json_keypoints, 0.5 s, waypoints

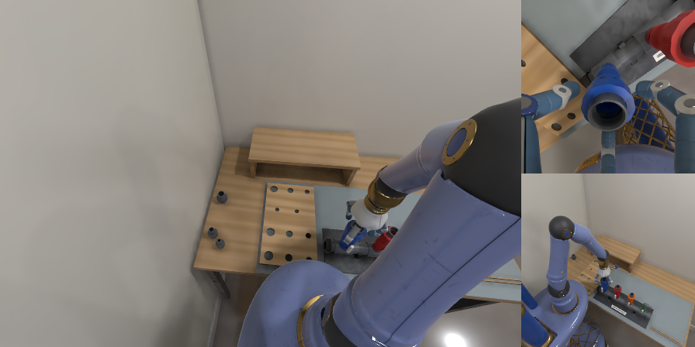R 333 -104 195, 1 0 -100, -94 -35 -1, 72, tips 0 -44 146, 38 22 146, -38 22 146. Base. Camera 15 158 843, 61 6 -79, 10 -100 0
{"arm": {"points": [332.2, -103.5, 315.1, 375.9, -88.1, 195.4, 290.1, -120.0, 194.9], "thumb": [0.0, -43.6, 146.2], "index": [37.8, 21.6, 146.4], "middle": [-38.2, 22.2, 146.3]}, "base": [0.0, 0.0, 0.000]}

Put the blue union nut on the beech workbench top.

{"arm": {"points": [332.1, -103.5, 315.3, 377.8, -111.2, 195.6, 287.7, -97.0, 195.0], "thumb": [0.0, -42.7, 146.2], "index": [36.9, 21.2, 146.4], "middle": [-37.3, 21.8, 146.3]}, "base": [0.1, 0.1, 0.000]}
